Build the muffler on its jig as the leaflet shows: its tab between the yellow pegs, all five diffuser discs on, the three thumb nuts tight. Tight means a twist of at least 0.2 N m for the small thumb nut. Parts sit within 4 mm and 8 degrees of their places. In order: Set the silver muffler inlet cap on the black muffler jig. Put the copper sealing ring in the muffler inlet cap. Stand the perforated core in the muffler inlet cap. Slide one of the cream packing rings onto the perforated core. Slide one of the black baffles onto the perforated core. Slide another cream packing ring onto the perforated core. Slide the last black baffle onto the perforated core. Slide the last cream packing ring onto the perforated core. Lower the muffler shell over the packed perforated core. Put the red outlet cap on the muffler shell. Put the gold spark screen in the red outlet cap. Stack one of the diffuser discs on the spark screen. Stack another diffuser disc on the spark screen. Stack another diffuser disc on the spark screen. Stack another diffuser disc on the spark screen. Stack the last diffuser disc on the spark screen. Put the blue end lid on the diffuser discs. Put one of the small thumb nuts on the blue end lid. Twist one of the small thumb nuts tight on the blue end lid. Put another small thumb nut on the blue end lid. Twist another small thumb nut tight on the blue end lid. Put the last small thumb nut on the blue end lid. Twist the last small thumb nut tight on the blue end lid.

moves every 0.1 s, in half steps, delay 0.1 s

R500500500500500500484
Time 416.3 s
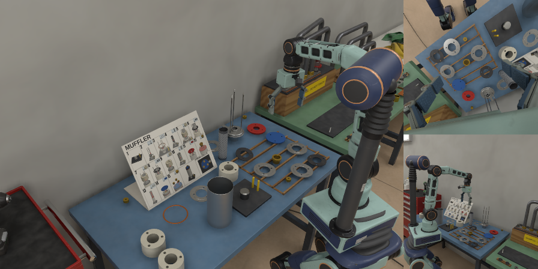C535 R588698587500600499410500457138e634620513

R490510515503496502500
R478524538507488504500
R466534559511482505500
R456536576515476507500
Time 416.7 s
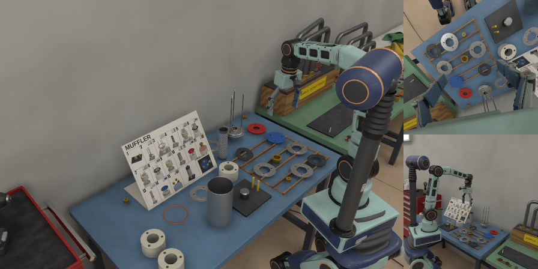C535 R584701593498600503412500452122e633621515

R452530581515472510500
R452524586516470513500
R454518582517472514500
R455516578516472515500
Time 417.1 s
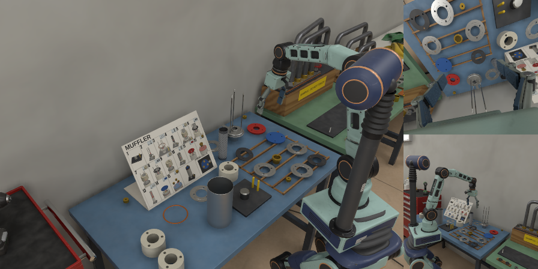C535 R574708611489599512424499435122e628623527

R453516577516470515500
R456516576515470517500
R458518573514472519500
R461522572514472519500
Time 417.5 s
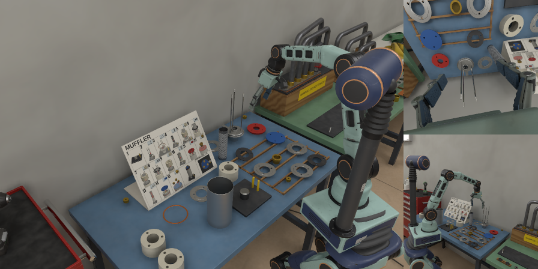C535 R564712627475595518441499419122e625627538

R459528571512470518500
R458534568511470519500
R460542565510470521500
R465550561509472520500
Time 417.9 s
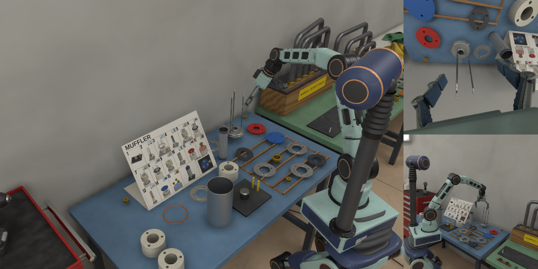C535 R555719642458589517461499408122e625634553

R469560556509472520500
R471570548506472520500
R477580540505472522500
R481590533505470522500
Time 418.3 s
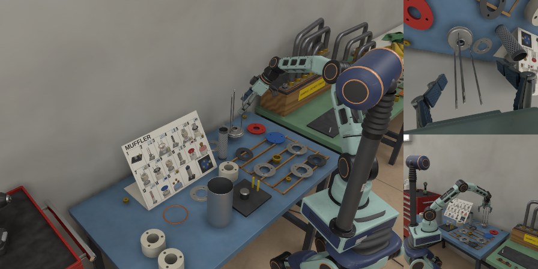C535 R548733653443582510481499402122e628647570

R485592526504472519500
R491586518501478517500
R493570510500484514500
R497550505501490510500
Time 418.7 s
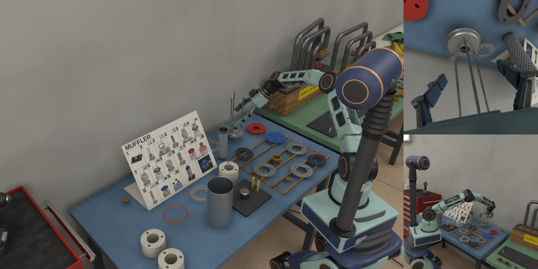C535 R546752658432573499501499400122e633668586

R499526502501494506500
R500510500
hold
hold
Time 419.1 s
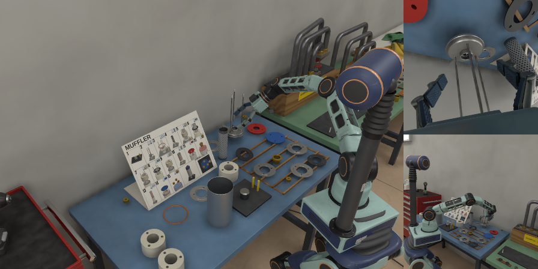C535 R545757659429570496505500400122e634676589

R499504502
R493530503
R488558504
R490570505
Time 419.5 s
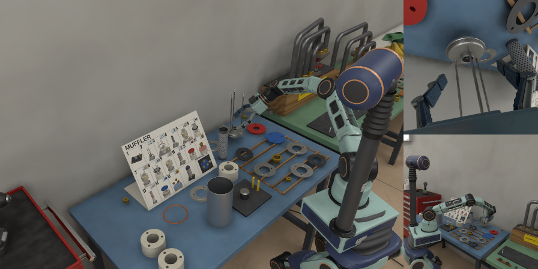C535 R544762659429571496505500400122e633677590

R495564504
R497550501
R499532502
R500516500
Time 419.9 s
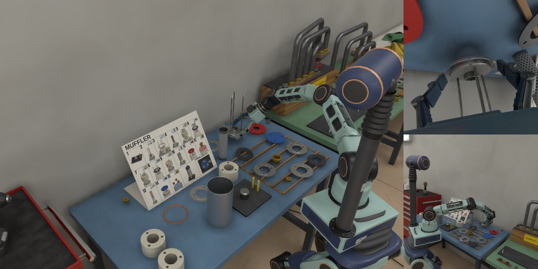C535 R543774659429570496505500400122e632686593

hold
hold
hold
R500500500500500500477
hold
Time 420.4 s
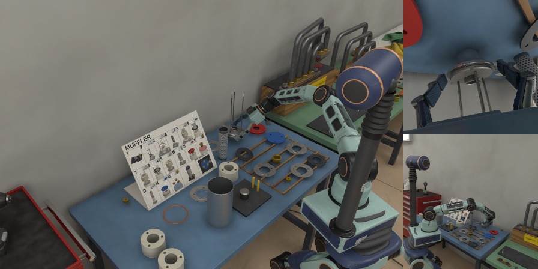C535 R543775659429571496505500400122e632687593

hold
hold
hold
hold
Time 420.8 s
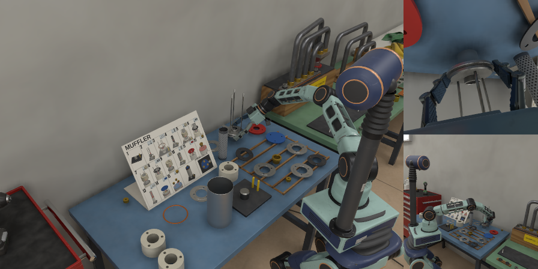C535 R543775659429571496505500400105e632687593

R500500500500500500492
Re489494498
Re480488494
Re474486493
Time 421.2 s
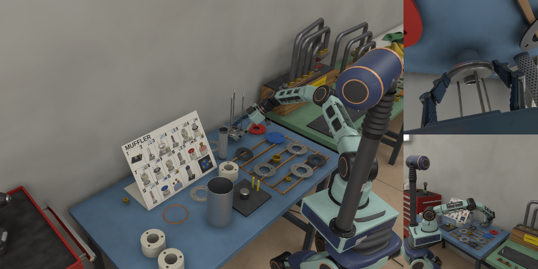C535 R543775659429570496505500400105e631687593

Re471486493
R500478500
R500446500
R498406499502506501500
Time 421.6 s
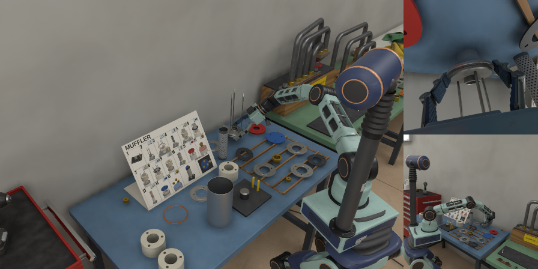C535 R543775659429571496505500400105e626684592

R500384496502514501500
R503380492500520500500
R502384489500520500500
R500388486500522500500e499412442
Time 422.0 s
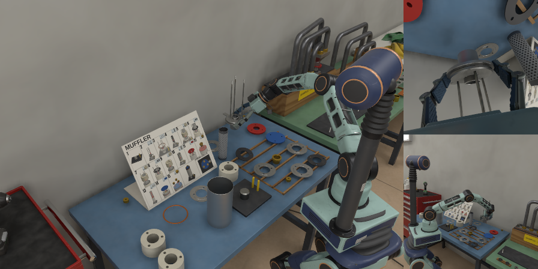C535 R543753659430571504495500400105e628666584

R500388481499524502500e496414433
R502388475501526503500
R502390471502526501500
R502392461500526500500
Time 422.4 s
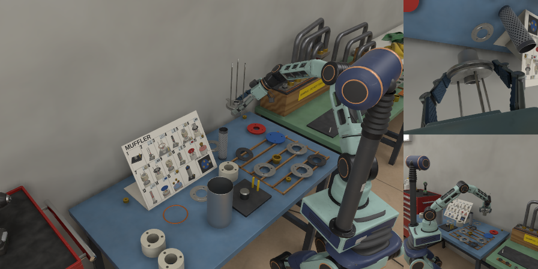C535 R543730655431571517476500403105e628647570

R501398451500528500500
R500408438500528500500
R501418425500528500500
R501438413500528500500
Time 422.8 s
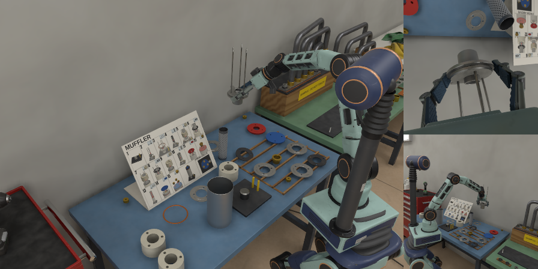C535 R543709644437571532455500411105e627631548

R504456402500530500500
R503478400500530500500
R502496404500526500500
R501508413500524500500
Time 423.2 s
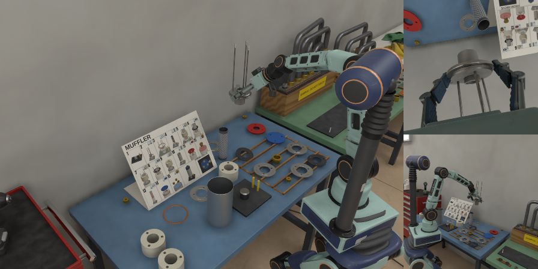C535 R543700624446571546435500424105e629622523

R502514423500522500500
R500518431500520500500
R499522435498520499500
R500524433500520500500
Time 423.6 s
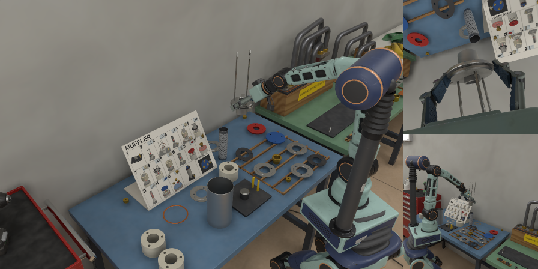C535 R544703606455571555423500436105e633620510

R500528433500520500500
R501534429499522502500
R500544419499526502500
R501552410500528500500
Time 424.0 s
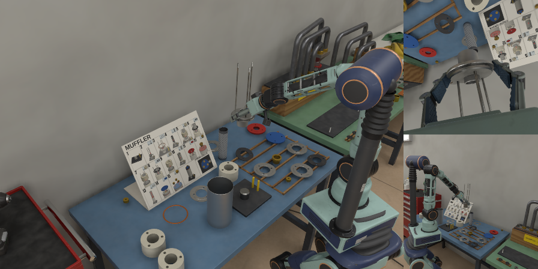C535 R544711592464571561414500449105e634620506

R502556408500528500500
R501560410497528501500
R503562411497526501500
R503564411498526499500e428512537
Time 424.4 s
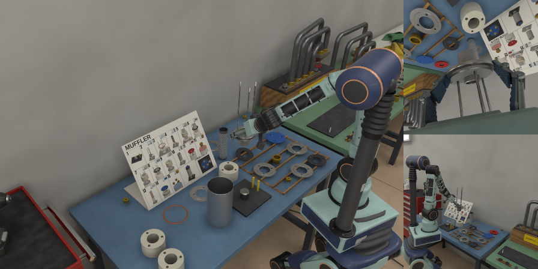C535 R544723572478570568405500469105e628621509

R503564411498524499500
R503564414498522499500
R504556427498520499500
R503546440498516499500
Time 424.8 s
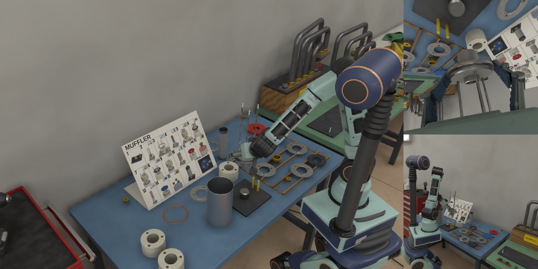C535 R544737553491570571401500487105e611625517

R504536460498510499500
R504528476
R504518491500502500500
R502510497500502500500
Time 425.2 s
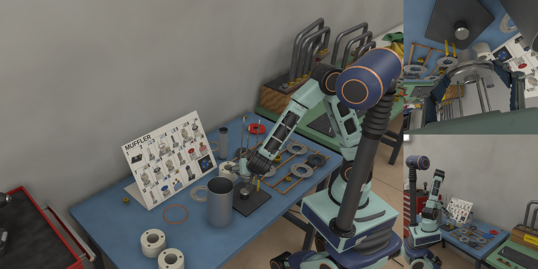C535 R544746544496570571400500495105e599630519

hold
hold
hold
hold
hold
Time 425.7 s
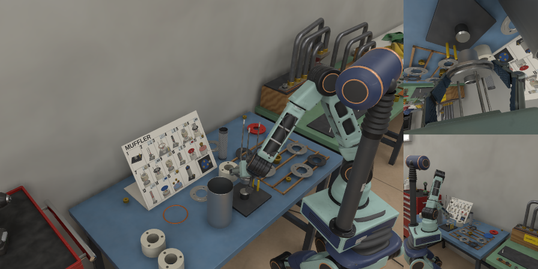C535 R545748543497571571400500495105e597630519

R502522501
R502548501503500499500
R502558501
R503554499503500499500
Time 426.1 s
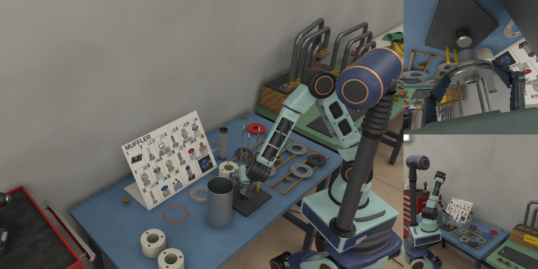C535 R545755544497570572400500496105e592633520

R503542499
R503530499
R501520498
R501518498
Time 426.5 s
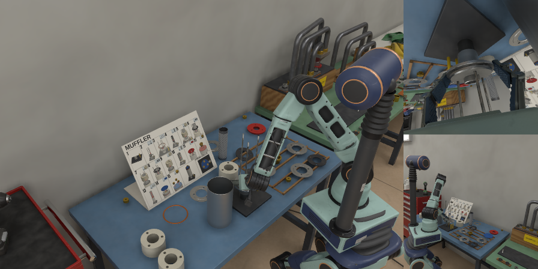C535 R545764544497569572400501496105e583640521

R501524498
R501528498
R499524497
R501516498
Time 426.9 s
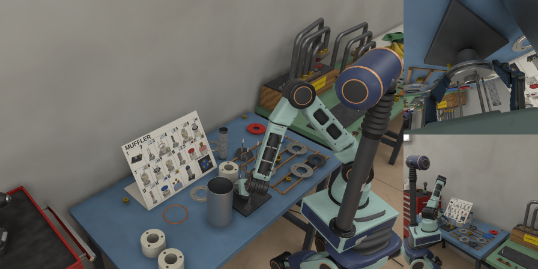C535 R545771544497569572400501496105e578644522

hold
hold
hold
R502502501500500500517
R500500500
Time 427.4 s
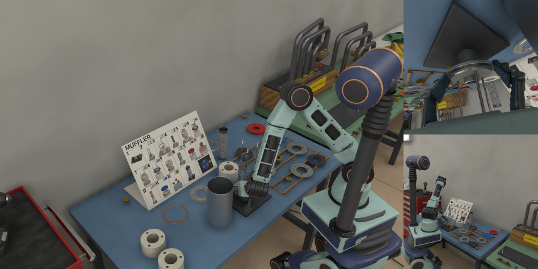C535 R545772544497569572400501495105e577646522

hold
R501492498
R500466500e528476504
R498436499e551458502
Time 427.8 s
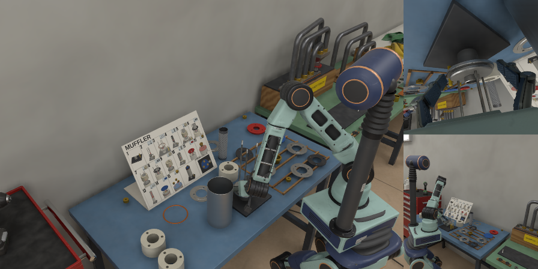C535 R545771544497569572400501495122e577645522

R497412498
R494398494
R487394487
R477400480
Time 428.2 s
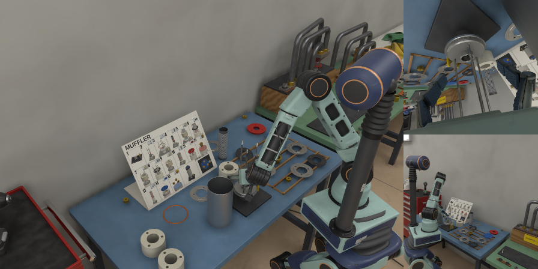C535 R544754543497569572400500495122e591634520

R461414465500498500500
R445434453500496500500
R429456440500496500500
R422474433498494499500
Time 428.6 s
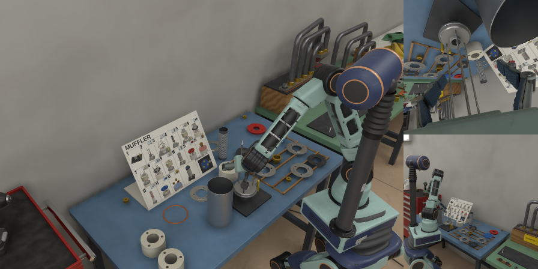C535 R536734536495570571400500493122e600629516

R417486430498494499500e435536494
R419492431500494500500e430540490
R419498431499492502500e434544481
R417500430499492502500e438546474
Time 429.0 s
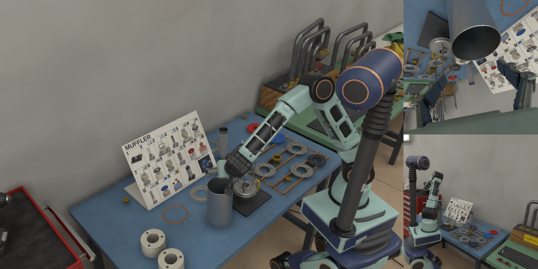C535 R519730521493571570401501490122e587636514

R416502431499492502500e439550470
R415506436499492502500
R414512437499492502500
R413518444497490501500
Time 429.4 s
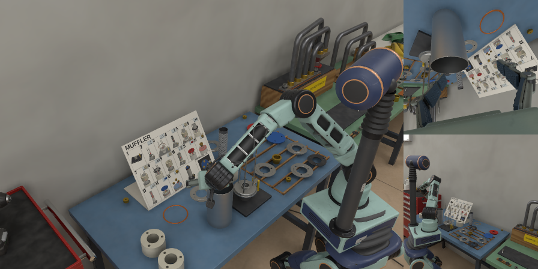C535 R500730506490572569401501484122e573647507

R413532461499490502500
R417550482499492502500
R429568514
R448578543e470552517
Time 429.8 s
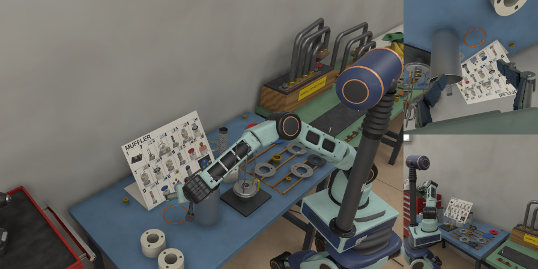C535 R482737497487573567402501479122e561663498

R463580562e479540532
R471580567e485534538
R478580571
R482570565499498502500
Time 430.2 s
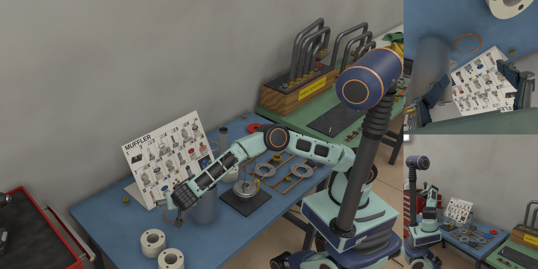C535 R473754508486573567402501479121e555674501

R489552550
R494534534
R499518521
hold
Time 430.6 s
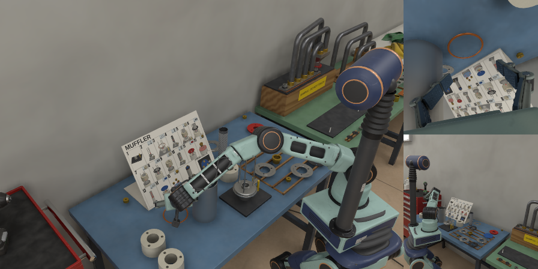C535 R470766518486573567402501478120e553680506

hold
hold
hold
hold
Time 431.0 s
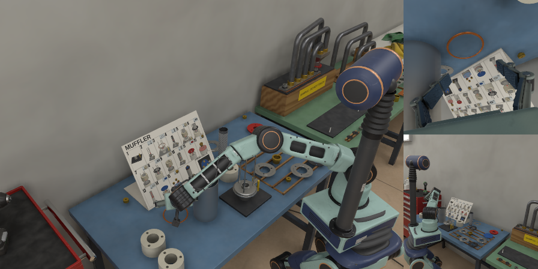C535 R470766519486573567402501478120e553680507

R498532511499498502493
R497562519
R499574521498500499500
R501568513
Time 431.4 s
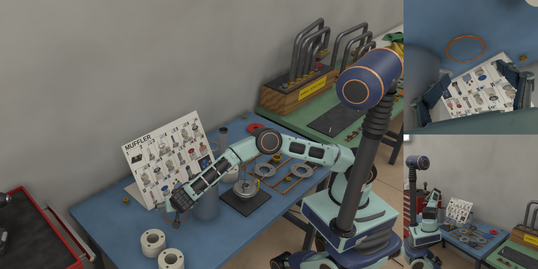C535 R470773521485573566402500478121e552683507

R501552506
R501536503
R500516500
hold
